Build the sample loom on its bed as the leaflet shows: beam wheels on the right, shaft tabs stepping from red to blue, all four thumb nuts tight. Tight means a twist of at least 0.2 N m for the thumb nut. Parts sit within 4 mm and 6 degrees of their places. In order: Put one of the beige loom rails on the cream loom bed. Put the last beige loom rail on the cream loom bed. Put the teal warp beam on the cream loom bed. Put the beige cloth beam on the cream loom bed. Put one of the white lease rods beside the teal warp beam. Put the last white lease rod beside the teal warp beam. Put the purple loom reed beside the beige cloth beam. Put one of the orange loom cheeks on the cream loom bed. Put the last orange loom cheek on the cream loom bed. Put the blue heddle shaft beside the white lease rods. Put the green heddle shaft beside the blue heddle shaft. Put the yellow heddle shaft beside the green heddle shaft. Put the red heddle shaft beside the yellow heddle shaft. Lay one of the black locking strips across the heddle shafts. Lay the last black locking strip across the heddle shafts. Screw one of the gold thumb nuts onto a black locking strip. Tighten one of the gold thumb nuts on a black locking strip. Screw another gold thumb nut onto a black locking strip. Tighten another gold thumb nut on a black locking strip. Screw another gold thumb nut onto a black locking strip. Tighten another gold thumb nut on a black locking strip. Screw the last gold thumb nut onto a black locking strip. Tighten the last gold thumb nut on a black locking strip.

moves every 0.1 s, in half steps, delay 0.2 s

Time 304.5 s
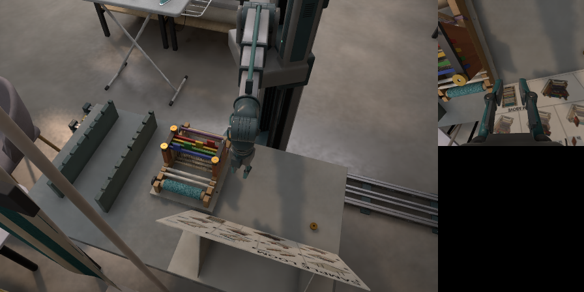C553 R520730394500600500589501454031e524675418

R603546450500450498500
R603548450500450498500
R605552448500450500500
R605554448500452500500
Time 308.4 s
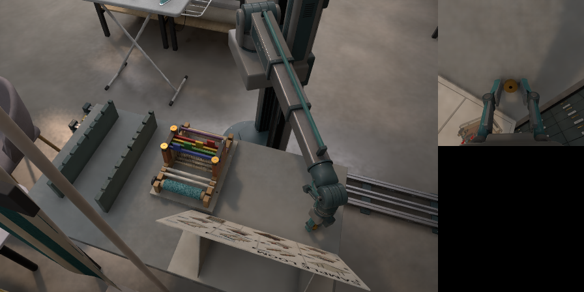C553 R585773363500600499590500544036e581713388

hold
hold
hold
R498490500500498500500
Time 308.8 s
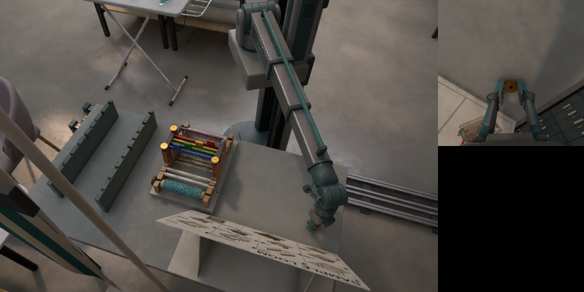C553 R585773363500600499590500544024e581713388

R494474505
R481454514500488500500
R463436530500472500500
R445428545502456500500
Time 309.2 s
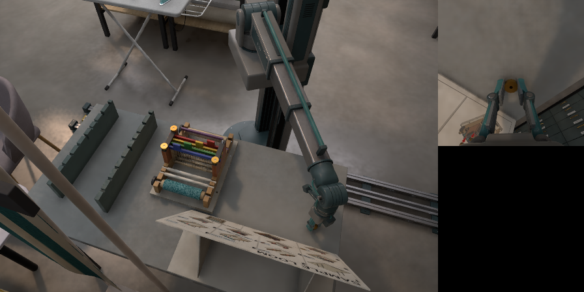C553 R585771363500600499589501545024e581711388

R430428556502446500500
R424430561500440500500
R423434563500436500500
R423436565500434500500
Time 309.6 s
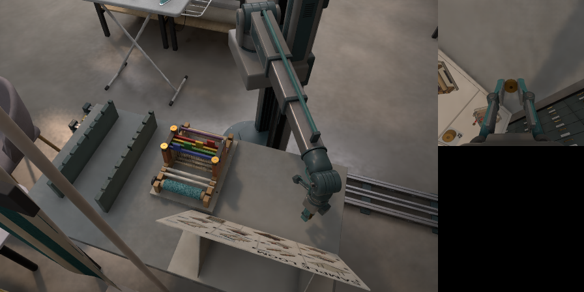C553 R577760369500600500578500563024e573701395

R423440565500432502500
R423442565500432502500
R421444567500432502500
R419446568500432500500
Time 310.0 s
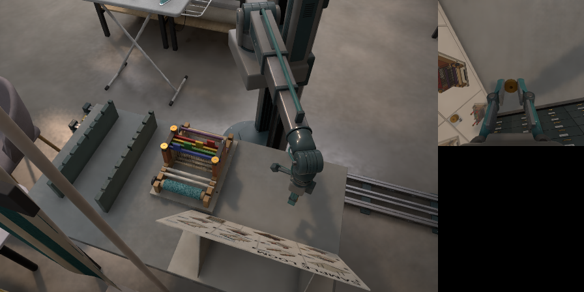C553 R564748380501600499548500588024e561691406

R418450572502430500500
R418454572500430500500
R420458572500430500500
R420462572500432502500
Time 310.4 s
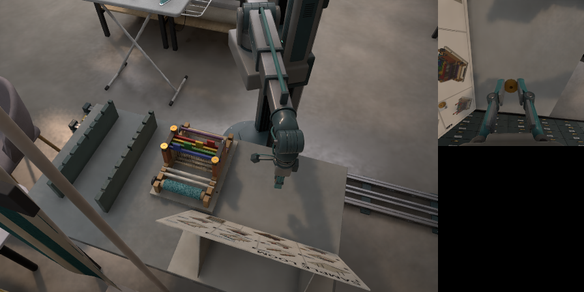C553 R550739392501600499509500600024e549683418

R418466572500432502500
R416470572500432502500
R416474572500430500500
R416478572500430500500
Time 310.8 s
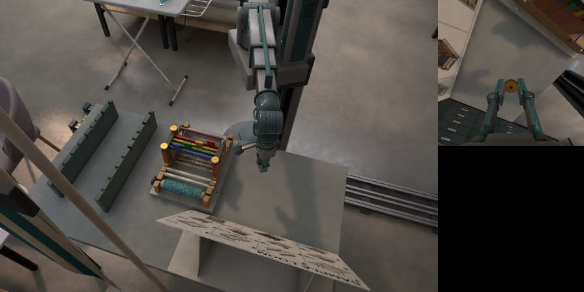C553 R536732404500600499468501595024e537677430

R414482574502430502500
R412486577502436502500
R412486575500444502500
R419488566500458500500
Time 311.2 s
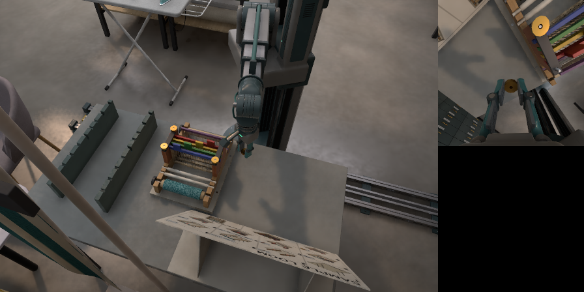C553 R522728417501600500433501574024e525674442

R434490554
R456494535
R476500519500496502500
R491504505
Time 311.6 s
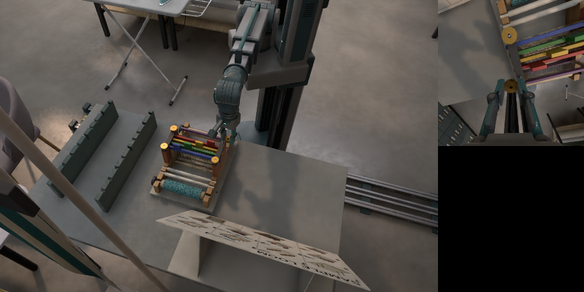C553 R508726429501600500415501553024e513672453

R498508500
hold
hold
hold
